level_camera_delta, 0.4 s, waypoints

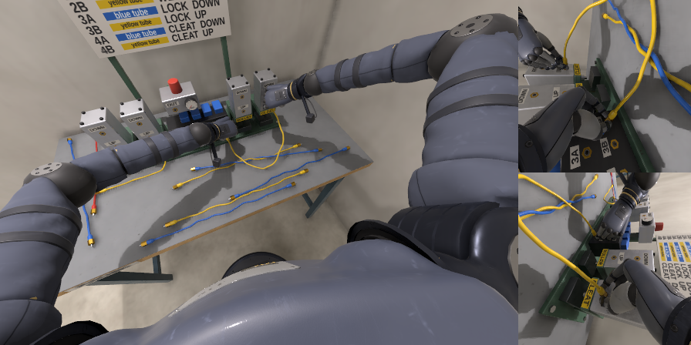R 44 463 604, -17 74 65, -97 0 -25, 2, tips 7 34 124, 16 58 125, 7 45 62, -10 43 56, -22 41 51. L -142 545 528, -29 75 60, -90 0 -44, 0, tips 14 -38 124, 16 -58 125, 7 -45 63, -10 -43 56, -22 -42 51. Base. Camera 600, 0 85 52, 100 0 0

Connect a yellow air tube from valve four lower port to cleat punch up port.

R501498495500500500498t505513496i502489496m500500500r500500500l501500501 L501502496500500500500t503491497i502513495m500500501r500500500l501500500 B500500500
